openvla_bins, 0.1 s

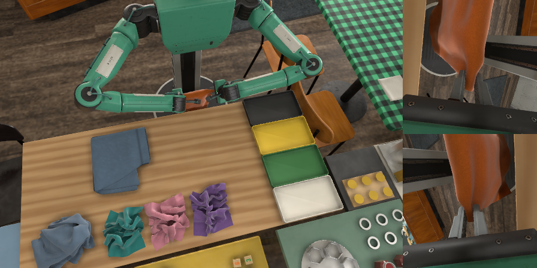R -113 -189 1422, -4 -25 97, 17 95 25, 13. L 60 -229 1447, -37 -18 91, -17 -95 -26, 16. Base. Camera 1293, 3 -41 -91

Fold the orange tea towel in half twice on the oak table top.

128 128 128 128 128 128 20 128 128 128 128 128 128 25 128 128 128
